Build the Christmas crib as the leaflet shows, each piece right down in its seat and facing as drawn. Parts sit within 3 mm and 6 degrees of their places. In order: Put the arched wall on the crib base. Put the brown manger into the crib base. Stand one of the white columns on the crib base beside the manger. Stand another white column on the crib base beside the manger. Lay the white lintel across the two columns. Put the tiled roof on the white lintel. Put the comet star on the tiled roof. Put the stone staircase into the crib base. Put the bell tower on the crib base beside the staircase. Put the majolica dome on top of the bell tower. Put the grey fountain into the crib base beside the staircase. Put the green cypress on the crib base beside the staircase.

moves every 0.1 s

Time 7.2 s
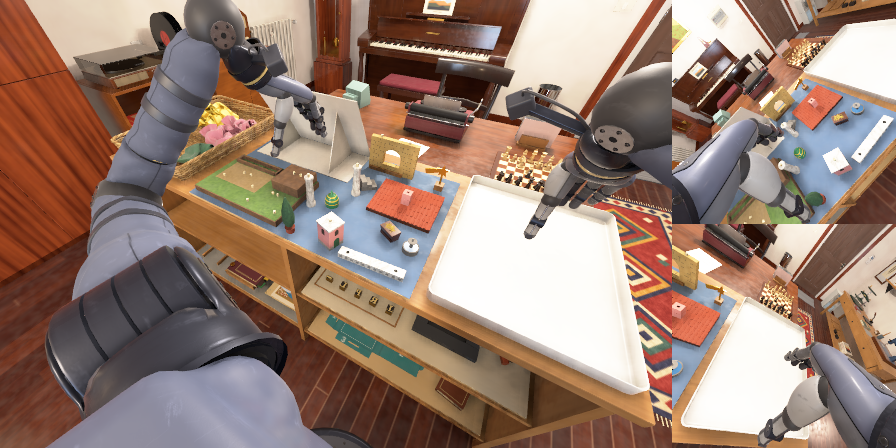C546 R584574323500600500572500569096t515488623i521606624m504606625r487607622l472604602e607547239 L483567369500600500428500431096t515512623i521394624m504394625r487393622l472396602e414576331 E546545

hold
E510500
E535501
E569501
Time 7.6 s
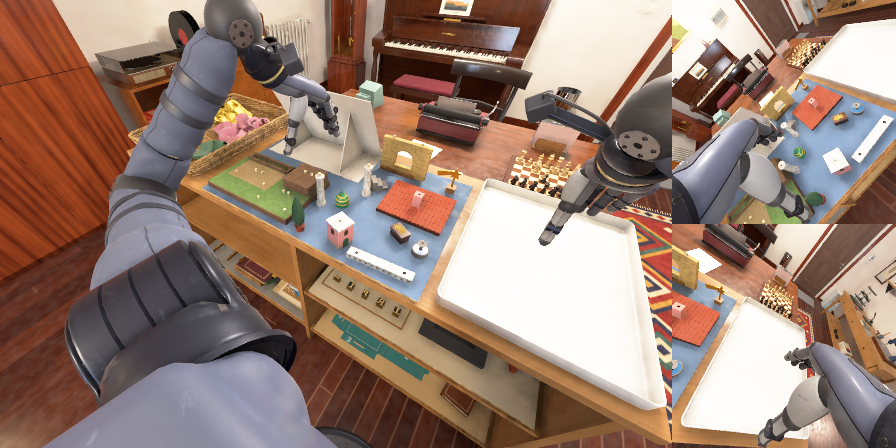C546 R591574316500600500577500563096t515488623i521606624m504606625r487607622l472604602e608547231 L494567370500600500422500437096t515512623i521394624m504394625r487393622l472396602e422576338 E550545

E598502
E612502
E607502
E582501
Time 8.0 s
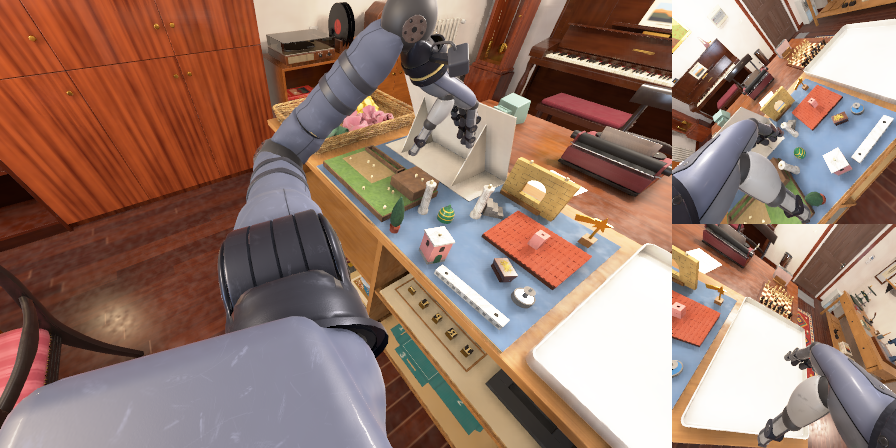C546 R622574267500600500597500523096t515488623i521606624m504606625r487607622l472604602e599547183 L559567358500600500403500477096t515512623i521394624m504394625r487393622l472396602e480575361 E576546

hold
hold
hold
hold
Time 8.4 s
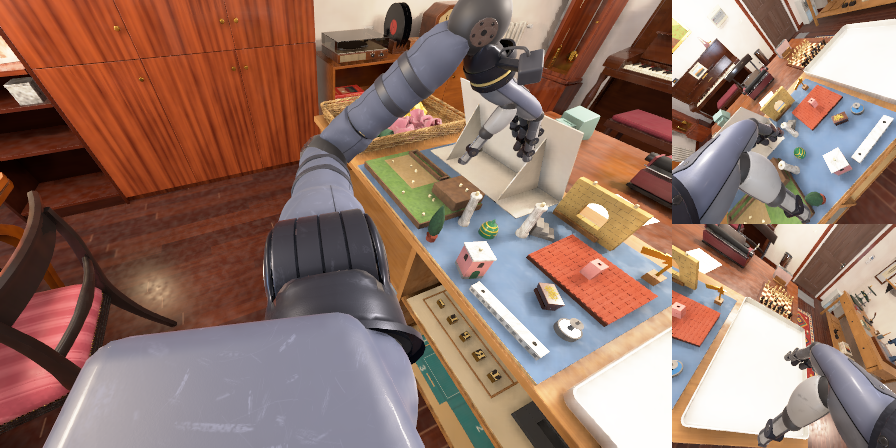C546 R626574253500600500599500512096t515488623i521606624m504606625r487607622l472604602e594547172 L573567350500600500401500489096t515512623i521394624m504394625r487393622l472396602e495575362 E583546

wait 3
B500500501
B500500505
B500500512
B500500519
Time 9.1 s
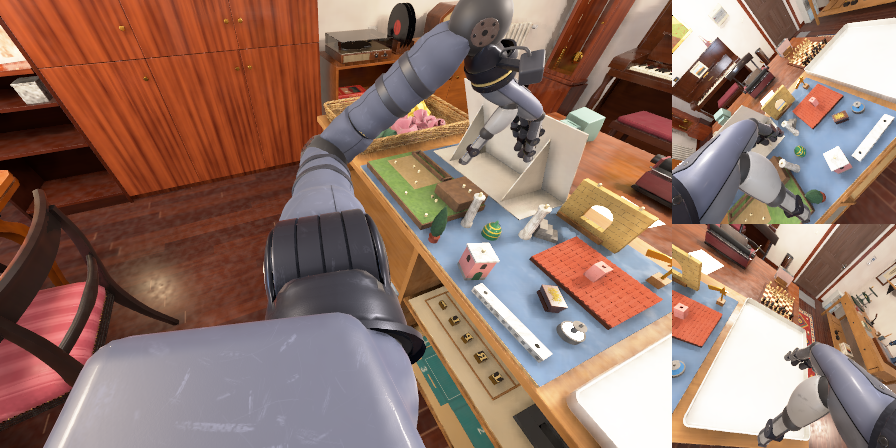C546 R626574253500600500599500512096t515488623i521606624m504606625r487607622l472604602e594547172 L573567350500600500401500489096t515512623i521394624m504394625r487393622l472396602e495575362 E583546

B500500526
L499500501 B500500532
R499500501 B500500539
L499500500 B500500544
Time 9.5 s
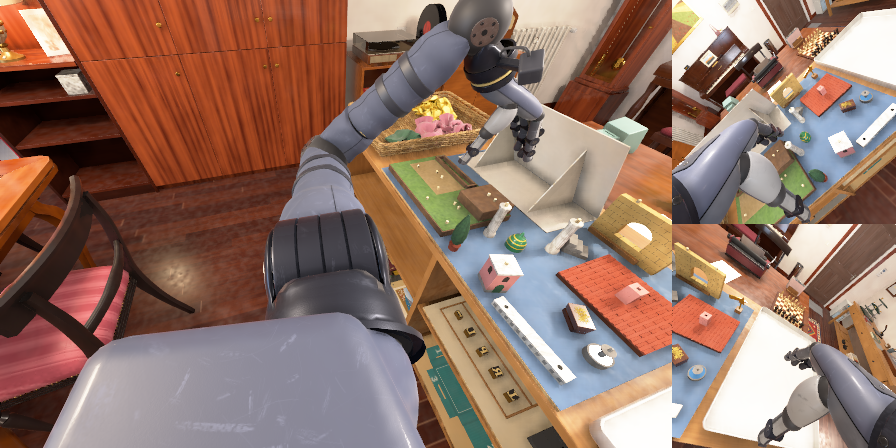C546 R626574253500600500599500512096t515488623i521606624m504606625r487607622l472604602e594547172 L573567350500600500401500489096t515512623i521394624m504394625r487393622l472396602e495575362 E583546

B500500550
B500500556
R500499501 L499500501 B500500561
B500500565
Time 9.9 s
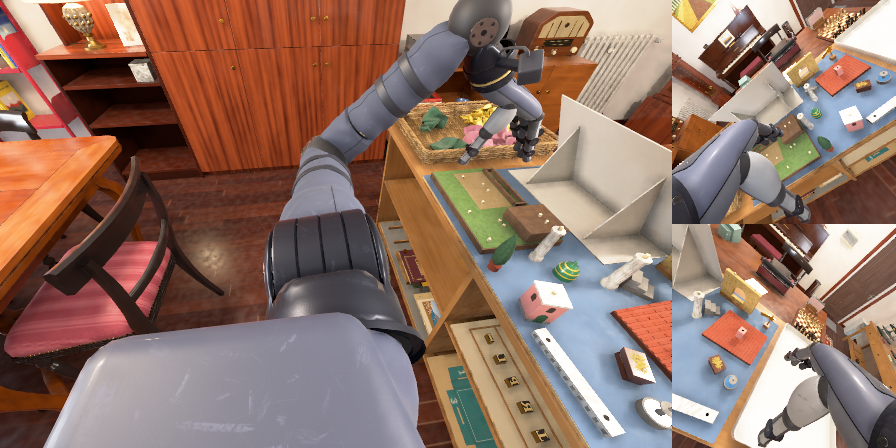C546 R626574253500600500599500512096t515488623i521606624m504606625r487607622l472604602e594547172 L573567351500600500401500489096t515512623i521394624m504394625r487393622l472396602e495576362 E583546

B500500569
B500500573
B500500576
R499500500 B500500579
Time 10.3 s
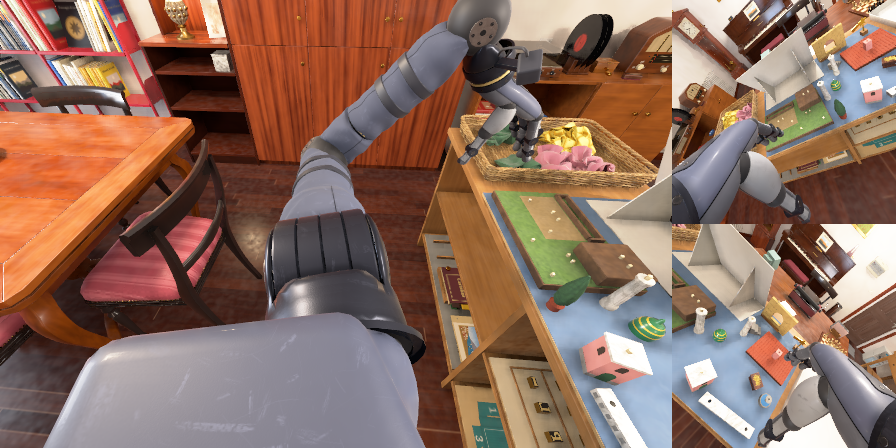C546 R626574254500600500599500512096t515488623i521606624m504606625r487607622l472604602e594547172 L573567351500600500401500489096t515512623i521394624m504394625r487393622l472396602e495576362 E583546

L499499500 B500500582
B500500584
B500500584
B500500584
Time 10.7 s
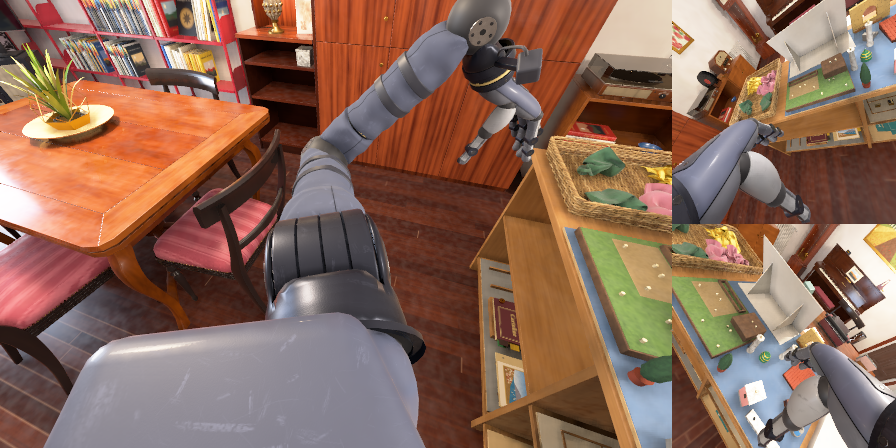C546 R626574254500600500599500512096t515488623i521606624m504606625r487607622l472604602e594547172 L573567351500600500401500489096t515512623i521394624m504394625r487393622l472396602e495576362 E583546

B500500585
B500500585
B500500583
B500500581
